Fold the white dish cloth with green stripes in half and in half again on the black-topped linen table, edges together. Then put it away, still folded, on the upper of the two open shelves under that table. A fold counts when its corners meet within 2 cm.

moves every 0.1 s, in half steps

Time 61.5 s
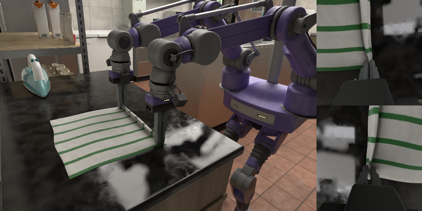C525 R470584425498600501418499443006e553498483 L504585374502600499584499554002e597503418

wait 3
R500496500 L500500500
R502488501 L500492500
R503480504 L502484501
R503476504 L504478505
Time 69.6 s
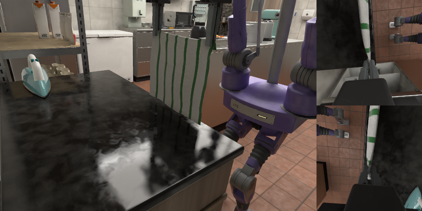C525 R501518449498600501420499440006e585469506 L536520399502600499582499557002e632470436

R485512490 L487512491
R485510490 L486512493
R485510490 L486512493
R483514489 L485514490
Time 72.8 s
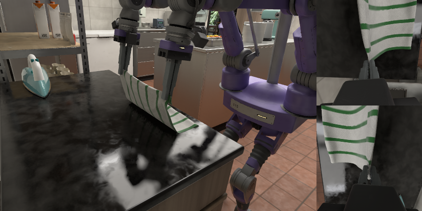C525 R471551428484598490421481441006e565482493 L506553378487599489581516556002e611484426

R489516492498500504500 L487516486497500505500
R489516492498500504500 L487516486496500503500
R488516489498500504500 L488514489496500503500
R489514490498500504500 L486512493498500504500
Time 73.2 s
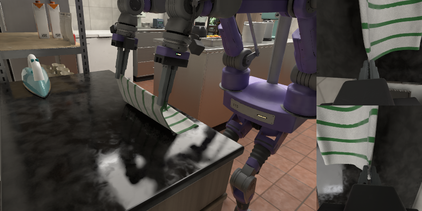C525 R468555426481598489422478442006e564484492 L503557375485598487581520555002e610486425

R491512491498500504500 L489512492498500504500
R490510493496500503500 L490512493498500504500
R490510493 L491510495498500504500
R489512494498500504500 L491508495
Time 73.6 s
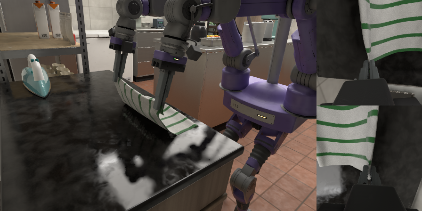C525 R466557424480597487422476442006e563485491 L501559374483597486580522555002e609487424

R491510495 L492508494499500502500
R496506498
R498502499 L498502499
hold
hold
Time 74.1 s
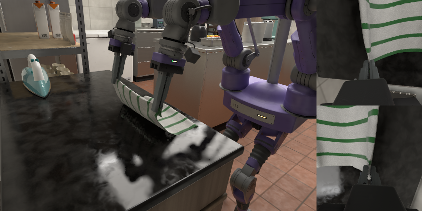C525 R465558424479597487422475442006e562485491 L500560373482597486580523555002e608488424

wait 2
R505494503 L505494503
R510488507501500498500 L508488506501500498500
R513484509502500496500 L511484510
R513484509502500496500 L511484508502500496500
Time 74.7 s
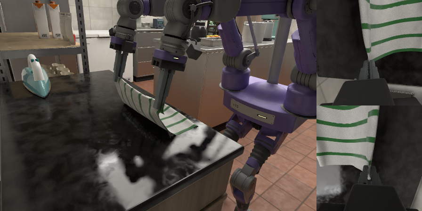C525 R467556425480597487422476442006e563484491 L502558374483598486581522555002e609486425

R513484509502500496500 L511482508502500496500
R513484509504500497500 L513482509502500496500
R513482509504500497500 L514482512502500496500
R515480510503500495500 L514480512502500496500
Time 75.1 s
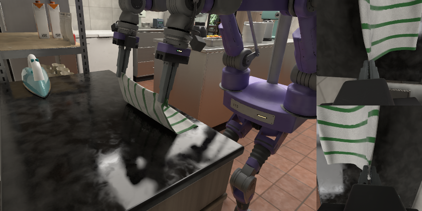C525 R470552427482598489422479442006e565483492 L505554377486598488581519555002e610485426

R517480511503500495500 L516480513505500496500
R518480514503500495500 L516480513505500496500
R518478514505500496500 L519478512503500495500
R518478514505500496500 L519478515503500495500
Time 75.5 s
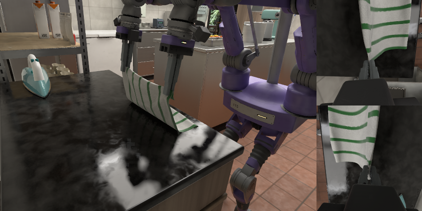C525 R474548430486599492421484441006e566481494 L508549379489599490582515556002e612483427

R519478515503500495500 L520478517505500496500
R521478516503500495500 L521476520505500496500
R521478516505500496500 L522474518503500495500
R522476514 L520474517503500495500
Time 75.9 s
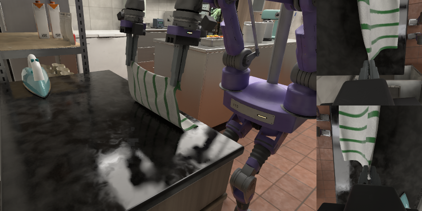C525 R478543433489599494420488441006e569479495 L513544383493599493582510556002e615481428

R522474514502500496500 L521474516
R523474517503500495500 L522474514504500497500
R522472518 L525472513504498497500
R522470518502500496500 L527470514503498495500
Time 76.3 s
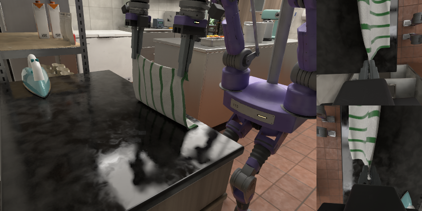C525 R482538436492600496420491441006e572476497 L517539386495600495582507556002e618478430

R524470519503500495500 L525470517503500495500
R523472521 L522472518
R523472521504500497500 L522472518502500496500
R526470520505500496500 L527472518503500495500
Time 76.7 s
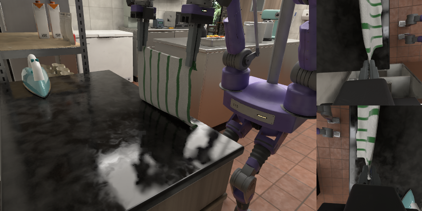C525 R488530441494600498420494441006e576474500 L523532390498600496582504557002e622476431

R525472517 L525474517505500496500
R524478519502500496500 L525474517504500497500
R527480521502500496500 L527478518502500496500
R530482520502500496500 L528482519502500496500
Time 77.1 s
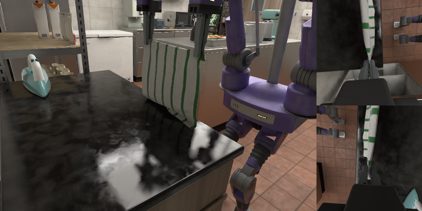C525 R494525445497600500420498440006e579472503 L529526394501600499582500557002e625473433

R528486519 L530482520
R528486519 L530484520501500498500
R530486520 L531486523
R531488523 L533488524
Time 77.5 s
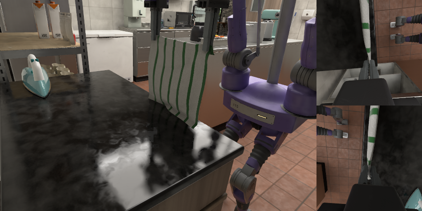C525 R500522448498600500420498440006e585469506 L535523398502600499582499557002e632470436

R529492522 L533490524
R530494520 L531492523
R527496518 L527494521
R525500517 L524498519
